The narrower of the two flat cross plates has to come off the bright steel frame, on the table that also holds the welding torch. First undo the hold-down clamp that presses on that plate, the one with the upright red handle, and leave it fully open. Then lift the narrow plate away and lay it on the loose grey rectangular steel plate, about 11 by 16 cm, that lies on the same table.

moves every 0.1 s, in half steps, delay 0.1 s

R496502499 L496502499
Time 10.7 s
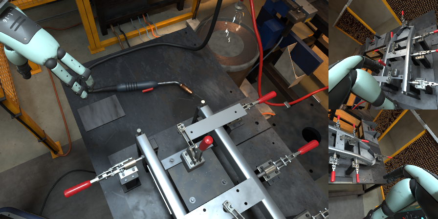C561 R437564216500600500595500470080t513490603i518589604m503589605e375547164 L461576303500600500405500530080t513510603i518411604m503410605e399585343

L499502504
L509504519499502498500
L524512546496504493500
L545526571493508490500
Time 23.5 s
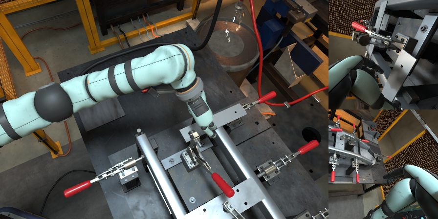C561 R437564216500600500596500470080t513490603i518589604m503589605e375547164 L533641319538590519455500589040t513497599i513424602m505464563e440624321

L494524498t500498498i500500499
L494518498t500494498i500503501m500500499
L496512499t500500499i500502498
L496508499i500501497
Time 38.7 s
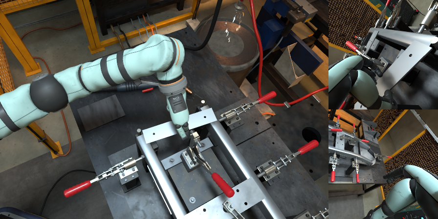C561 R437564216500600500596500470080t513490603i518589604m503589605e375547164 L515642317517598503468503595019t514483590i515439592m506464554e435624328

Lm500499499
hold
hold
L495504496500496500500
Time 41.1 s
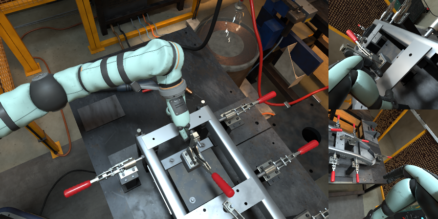C561 R437564216500600500596500470080t513490603i518589604m503589605e375547164 L514645316505600501452501588020t515483591i515439592m506463553e434625329

L494502498500502500500t500492498i500509497
L494504498500504500500t500498499i500503499
L496506499500504500500t500501500i500499500
L498508501500504500500t500502500i501499500
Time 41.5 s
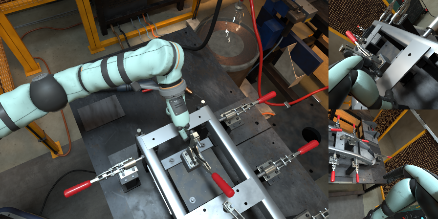C561 R437564216500600500596500470080t513490603i518589604m503589605e375547164 L514646316506600501454502589021t515484591i514438591m506463553e435625328

Lt500502500i501498501
Lt499503500i500498500
L497500497t499506500i499494500m500500502
Lt498506500m500500505
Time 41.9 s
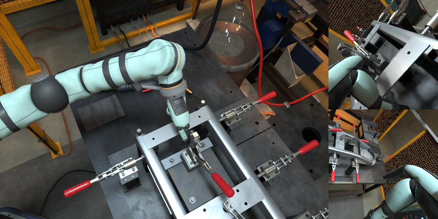C561 R437564216500600500596500470080t513490603i518589604m503589605e375547164 L514647317505600501455502589025t514487591i514435592m506463553e435625328

Lt499503500
Lm500500505
Lt500492500i500507500m500501505
Lt501488500i501511500
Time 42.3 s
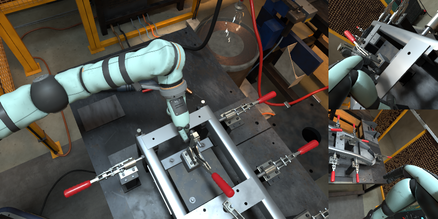C561 R437564216500600500596500470080t513490603i518589604m503589605e375547164 L514646317505600501455502589029t513489591i513432592m506463560e435625328

hold
Lt500502500i500503500
Lt499500499i500504498
Lt500495497i501509496m500500498
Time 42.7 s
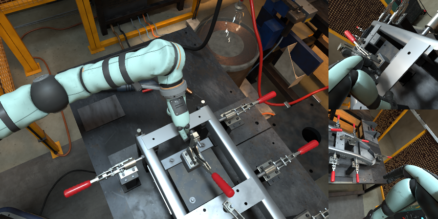C561 R437564216500600500596500470080t513490603i518589604m503589605e375547164 L514646317505600501455502589022t513485592i514438592m506464562e435625328

Lt501489497i502511495m500500497
hold
Lt501487497i502512496m500500497
Lm500500497
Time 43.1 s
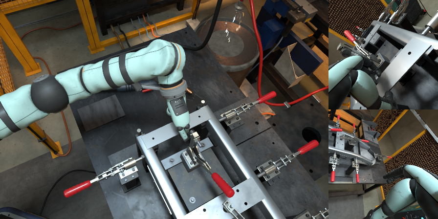C561 R437564216500600500596500470080t513490603i518589604m503589605e375547164 L514647317505600501455502589020t513484591i514440591m506464559e435625328

hold
Lm500500497
hold
L496496499
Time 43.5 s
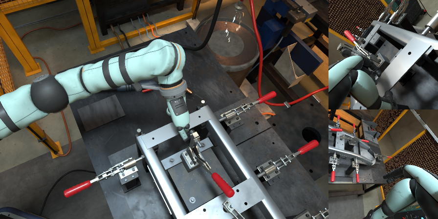C561 R437564216500600500596500470080t513490603i518589604m503589605e375547164 L514647317505600501455502589020t513484591i514439591m506464556e435625328

L496492499m500499498
L494486498
L494480498
L492478498
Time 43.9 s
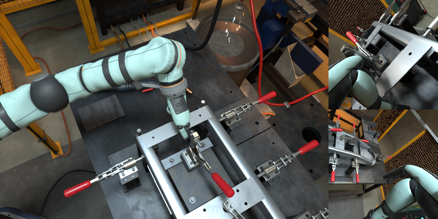C561 R437564216500600500596500470080t513490603i518589604m503589605e375547164 L514644317505600501455502589020t513484591i514439591m506463554e435624328

L492480498
L494486498
hold
hold
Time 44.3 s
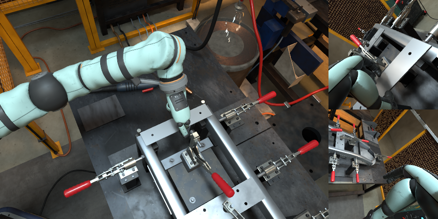C561 R437564216500600500596500470080t513490603i518589604m503589605e375547164 L514641317505600501455502589020t513484591i514439591m506463553e436622327

hold
L485484508
L475470522
L461468535
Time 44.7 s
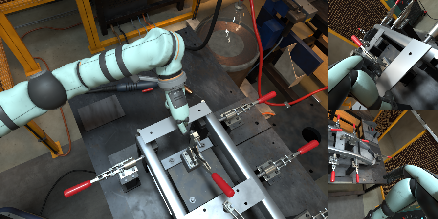C561 R437564216500600500596500470080t513490603i518589604m503589605e375547164 L512639318505600501455502589020t513484591i514439591m506463553e435622328

L447476548
L431490555
L419508560
L414526555
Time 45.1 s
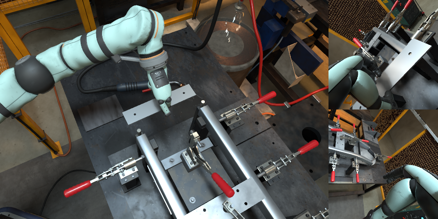C561 R437564216500600500596500470080t513490603i518589604m503589605e375547164 L498636331506600501455502589020t513484591i514439591m506463553e421620342

L415544545
L420556534e426526544
L427562530
L428568528
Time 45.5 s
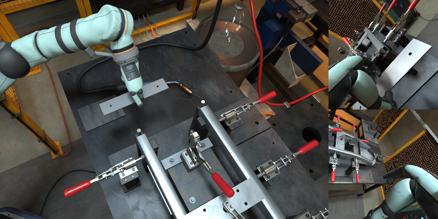C561 R437564216500600500595500470080t513490603i518589604m503589605e375547163 L483645339506600501455502589020t513484591i514439591m506463553e406623351

L428570528
L427568531
L427566531
L427568531
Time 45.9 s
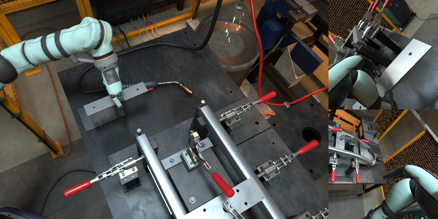C561 R437564216500600500596500470080t513490603i518589604m503589605e375547163 L466661347506600501455502589020t513484591i514439591m506463553e387639355

L429568530
L434572529
L443574526
L458572517e471546484
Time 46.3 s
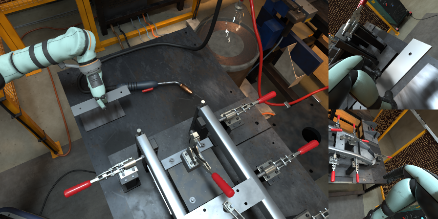C561 R437564216500600500596500470080t513490603i518589604m503589605e375547163 L454675353506600501455502589020t513484591i514439591m506463553e377647354

L475568509
L487564503
L494556498
L497546497
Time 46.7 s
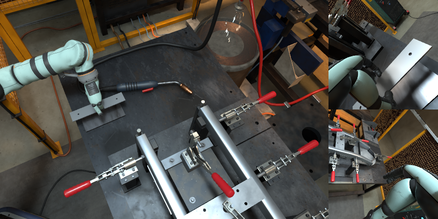C561 R437564216500600500596500470080t513490603i518589604m503589605e375547164 L449691355505600501455502589020t513484591i514439591m506463553e372659350

L499536498
L499524498
L499512498
L499506498
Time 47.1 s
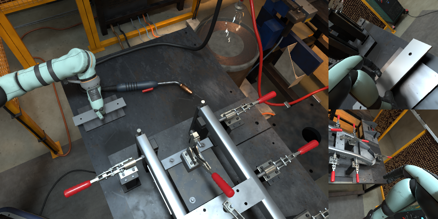C561 R437564216500600500596500470080t513490603i518589604m503589605e375547164 L449697354505600501455502589020t513484591i514439591m506463553e373662348

L498504499
L498502499
hold
hold
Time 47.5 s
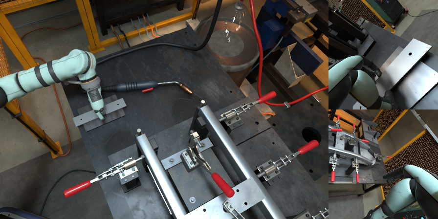C561 R437564216500600500596500470080t513490603i518589604m503589605e375547164 L449698354505600501455502589020t513484591i514439591m506463553e373662348

hold
hold
L498498499
L500498500
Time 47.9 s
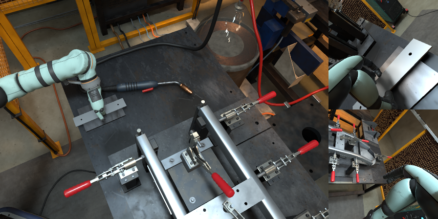C561 R437564216500600500596500470080t513490603i518589604m503589605e375547164 L449698354505600501455502589020t513484591i514439591m506463553e373662348

hold
hold
hold
L496500499
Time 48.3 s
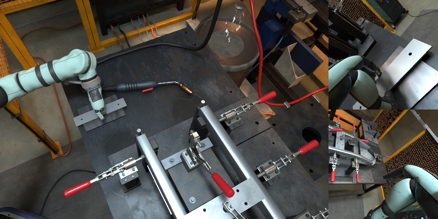C561 R437564216500600500596500470080t513490603i518589604m503589605e375547164 L449698355505600501455502589020t513484591i514439591m506463553e373662348

L496502501
L498504501
L498504499
hold
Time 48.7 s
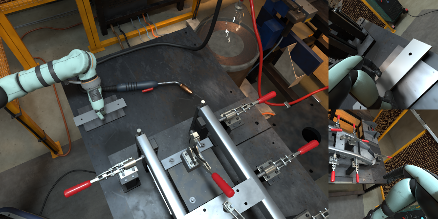C561 R437564216500600500596500470080t513490603i518589604m503589605e375547164 L449699355505600501455502589020t513484591i514439591m506463553e373662348

L498500499
hold
hold
hold
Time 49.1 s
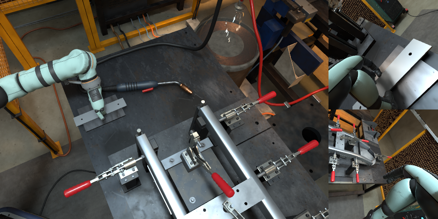C561 R437564216500600500596500470080t513490603i518589604m503589605e375547164 L449699355505600501455501589020t513484591i514439591m506463553e373662348

hold
hold
L497500497t501494498i501506498
Lt501500500i500501500
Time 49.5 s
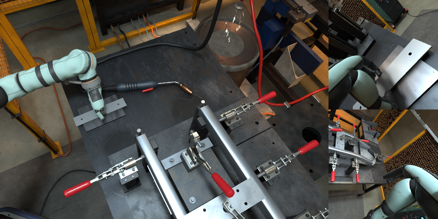C561 R437564216500600500596500470080t513490603i518589604m503589605e375547164 L449699355505600501455501589020t513484591i514439591m506463553e373662348

Lt500501500i500499500
Lt499502500i500499500
Lt499503500i500499500
Lt499503500i500498500
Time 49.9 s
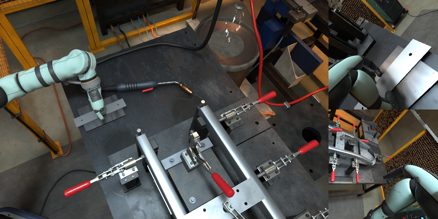C561 R437564216500600500596500470080t513490603i518589604m503589605e375547164 L449699355505600501455502589023t513486591i514437592m506463553e373662348

Lt499507501i499493500m500501503
Lm500501506
Lt500506501m500501506
Lm500500505
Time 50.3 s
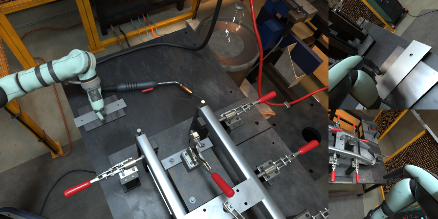C561 R437564216500600500596500470080t513490603i518589604m503589605e375547164 L449698355505600501455502589031t512491592i513431592m506464557e373662348

Lt501504501m500500504
L498502499
L498492499t501502501
L496474501
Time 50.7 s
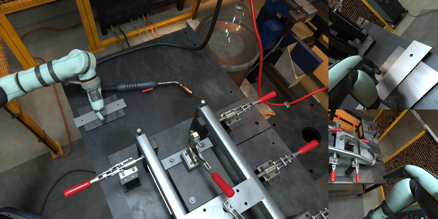C561 R437564216500600500596500470080t513490603i518589604m503589605e375547164 L449697355505600501455501589035t513495592i513430592m506464562e373662348

L498450499t500498499
L499426496t500497499
L502412494
L501412496
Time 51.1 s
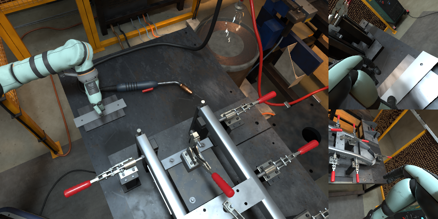C561 R437564216500600500596500470080t513490603i518589604m503589605e375547164 L449685355506600501455501589033t513493592i513430592m506464562e372656351

L498422499
L496434501
L494454498e504476507
L497480497e505488504
